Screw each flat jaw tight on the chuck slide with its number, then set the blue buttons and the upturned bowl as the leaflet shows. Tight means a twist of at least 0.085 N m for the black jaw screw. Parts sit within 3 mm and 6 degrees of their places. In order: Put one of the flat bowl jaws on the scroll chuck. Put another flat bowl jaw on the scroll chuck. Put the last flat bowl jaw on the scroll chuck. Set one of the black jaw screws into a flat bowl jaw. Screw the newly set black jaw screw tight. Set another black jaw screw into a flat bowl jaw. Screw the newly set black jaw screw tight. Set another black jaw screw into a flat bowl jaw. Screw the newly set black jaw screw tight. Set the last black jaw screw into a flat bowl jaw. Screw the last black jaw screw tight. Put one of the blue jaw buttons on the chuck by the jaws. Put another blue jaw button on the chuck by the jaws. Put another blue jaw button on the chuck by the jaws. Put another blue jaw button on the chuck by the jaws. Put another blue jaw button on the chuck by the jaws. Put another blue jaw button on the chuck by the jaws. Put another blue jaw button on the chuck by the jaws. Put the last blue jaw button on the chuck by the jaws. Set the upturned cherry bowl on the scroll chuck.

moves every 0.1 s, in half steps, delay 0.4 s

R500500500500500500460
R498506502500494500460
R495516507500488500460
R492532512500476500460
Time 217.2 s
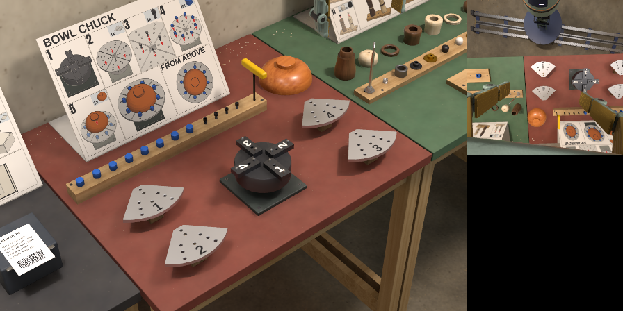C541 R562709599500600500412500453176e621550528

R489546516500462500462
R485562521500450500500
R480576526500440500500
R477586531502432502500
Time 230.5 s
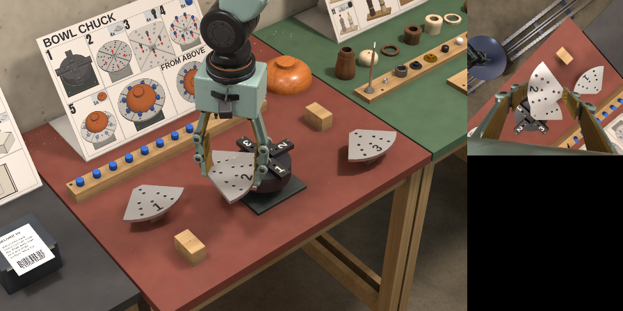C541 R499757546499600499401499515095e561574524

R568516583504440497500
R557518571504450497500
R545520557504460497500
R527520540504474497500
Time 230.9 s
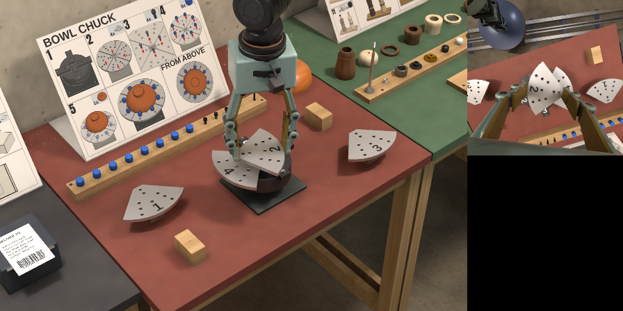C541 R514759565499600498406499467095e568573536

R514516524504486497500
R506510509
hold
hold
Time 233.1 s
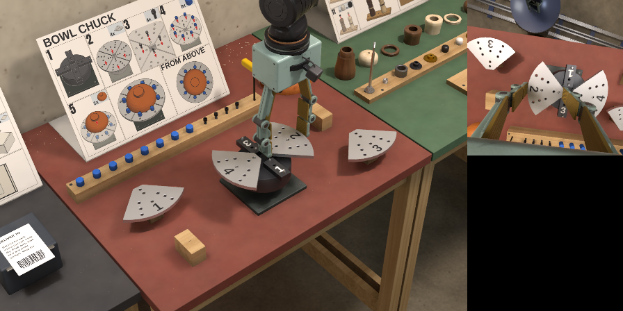C541 R523767578501600500421500438095e568578547

hold
hold
hold
hold
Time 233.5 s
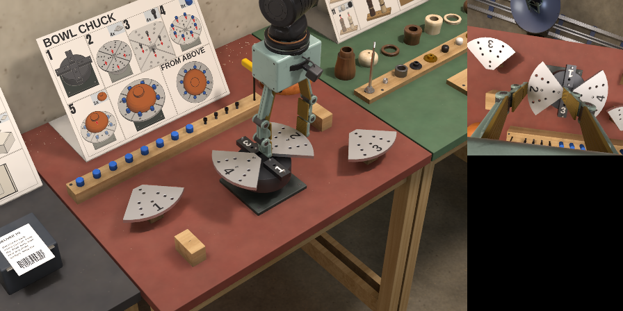C541 R523767578500600500421500438095e568578547

hold
R500500500500500500514
R500500500500500500510
hold
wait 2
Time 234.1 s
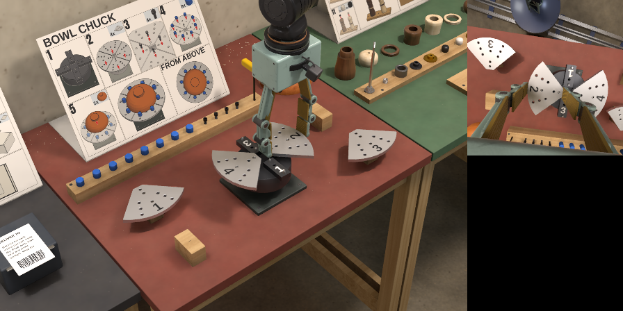C541 R523767578500600500421500438095e568578547

hold
hold
R498492500
R496482499500502500500
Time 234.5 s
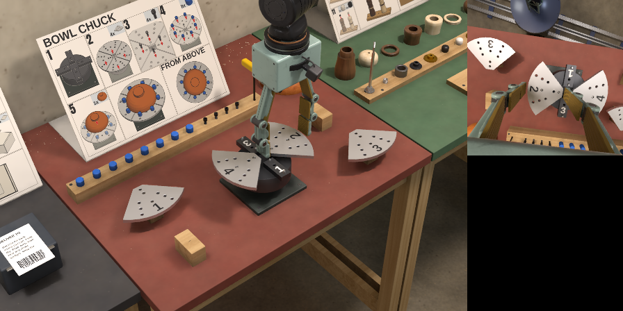C541 R523767578500600500421500438105e568578547

R486476492498508498500
R474480488495516497509
R454484482493528495500
R437486475489540494500
R418490464484550493500
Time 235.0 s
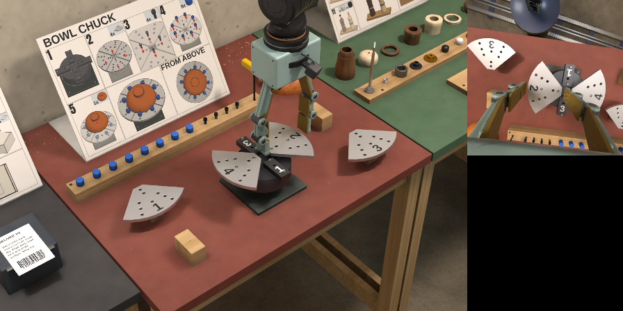C541 R522764578500600499420500440105e569577546

R404496460481558495500
R395500456477564498500
R392502454476568500500
R391506456476568504500
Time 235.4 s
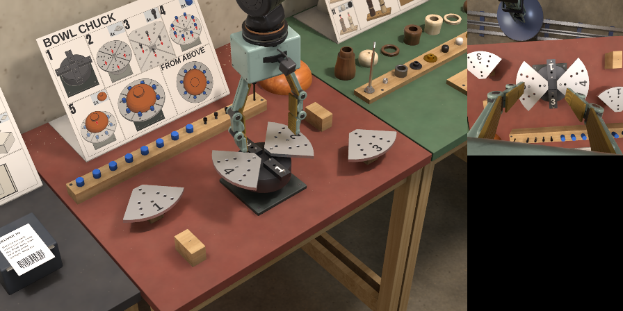C541 R510761573504600492407501464114e563580544

R393508456477568508500
R392512454478568514500
R392516454478568516500
R397520459481566518500
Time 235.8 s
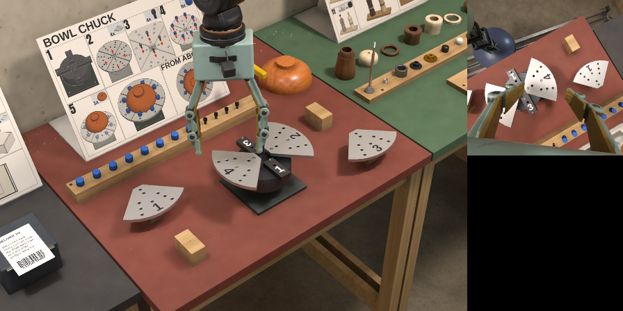C541 R488761563500597477401503512114e553588545

R406526464483560519500
R421532469487550519500
R437536477491540516500
R461536487494526511500
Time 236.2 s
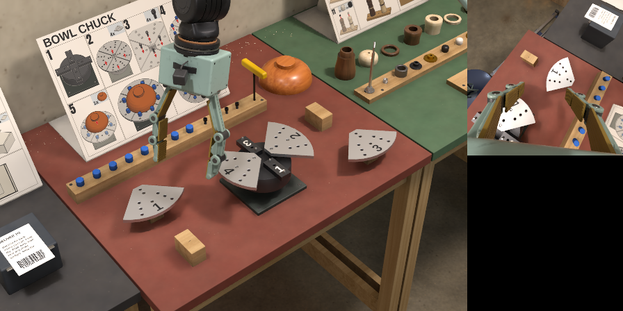C541 R466765553481593469418502557114e547594544

R481530495497512509500
R494518501
R498508502501502504500
R500502500
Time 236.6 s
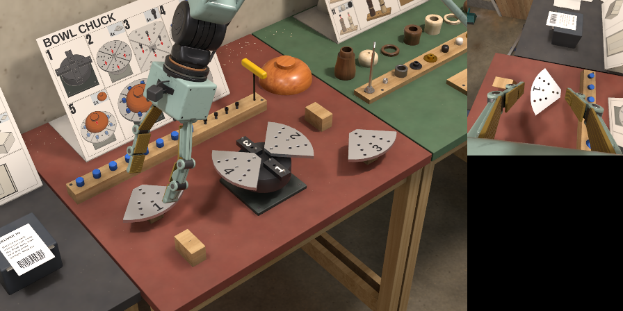C541 R453772547466589470437502578114e541599543

hold
hold
hold
hold
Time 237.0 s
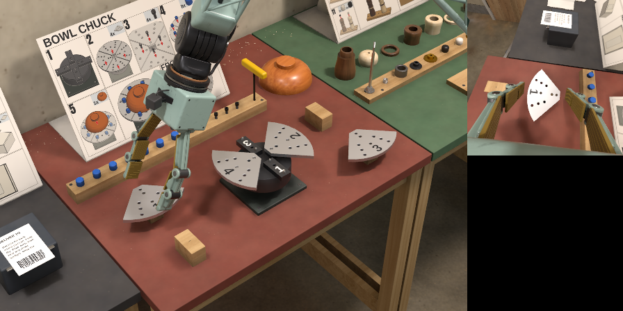C541 R452774547463588471439500579114e540600543

R500510500
R500518498
R500522498
R502518498500500500472
hold
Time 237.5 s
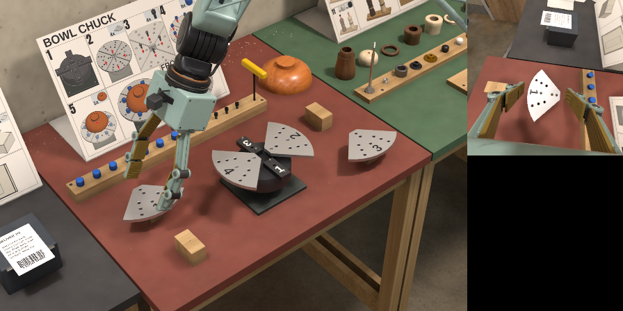C541 R452774547463588471439500579114e540600544

R500504500
hold
hold
hold
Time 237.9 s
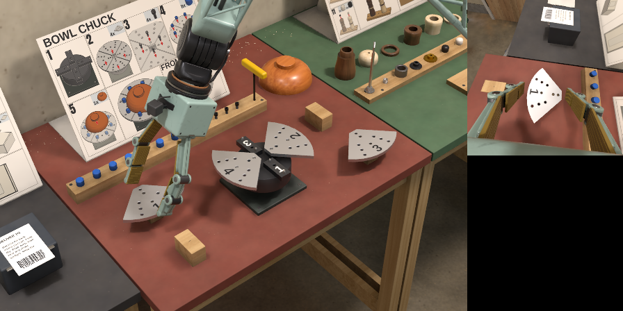C541 R452778547463588471439500579114e538603544

R500498500
R502484500
R506462501
R525438504
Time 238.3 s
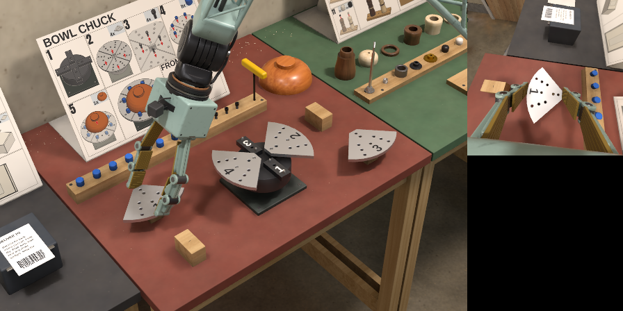C541 R452778547463588471439500579095e538603544

R550424505
R581430508
R604444512
R616464514
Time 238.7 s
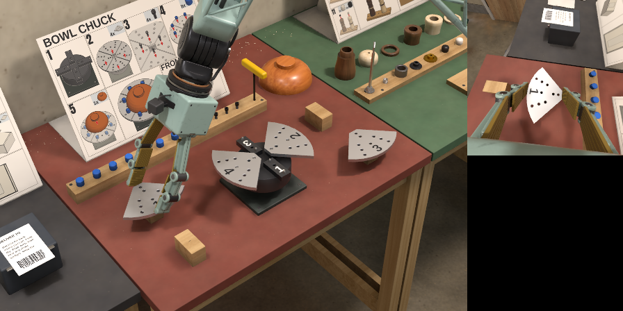C541 R453773547463588471439500579095e542597543

R621476515
R623488517497498496500
R625496516
R625504516
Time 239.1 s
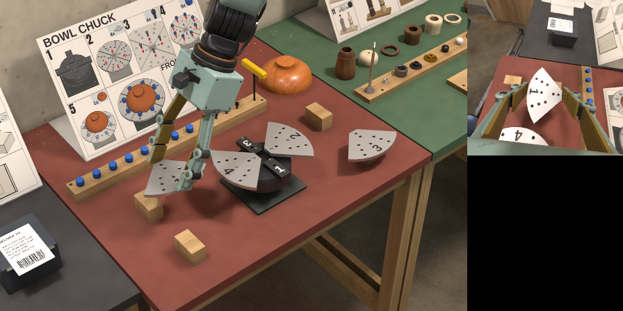C541 R471760549461588472439498580095e558583543

R623512517
R614520512
R599524509
R568526504
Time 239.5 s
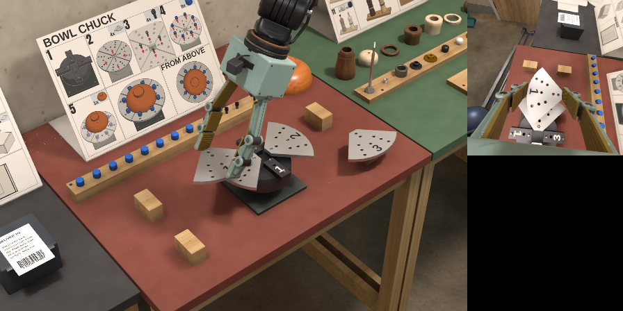C541 R496757553460587472439498580095e571576548

R539524503
R516516499
hold
R502500500
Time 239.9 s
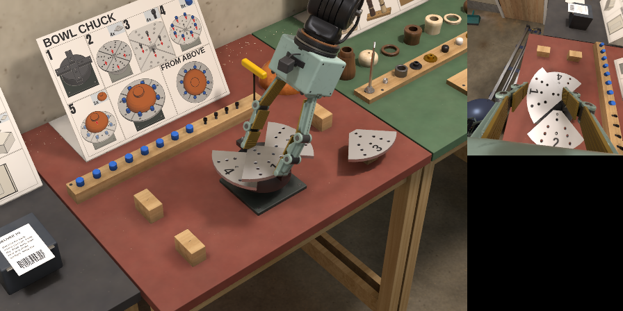C541 R518761556461587472439498579095e579576556

hold
R500500500
hold
hold
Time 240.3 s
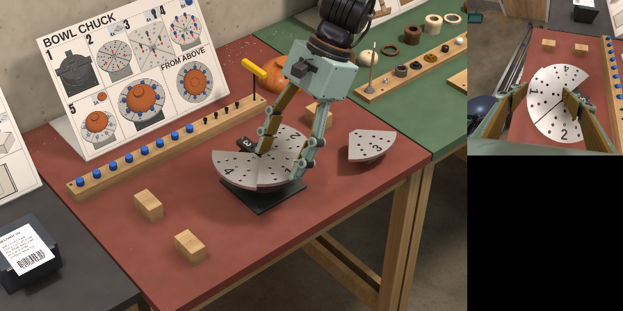C541 R521764556463588471439500579095e578577557

hold
R502500502
R502504502
R502508502
R502510500
R502510500
